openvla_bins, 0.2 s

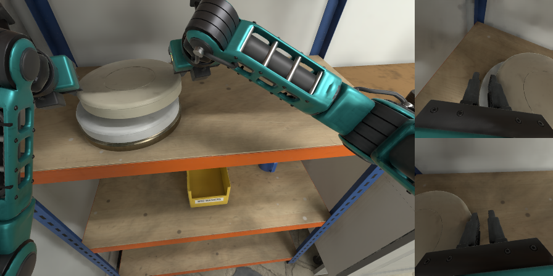R -46 -165 500, -26 -5 97, 94 -25 24, 20. L -291 -99 431, -28 -5 96, 93 -26 26, 21. Camera 333, 0 -71 -70

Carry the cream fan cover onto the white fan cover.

119 134 133 128 126 126 64 120 136 130 128 125 127 66
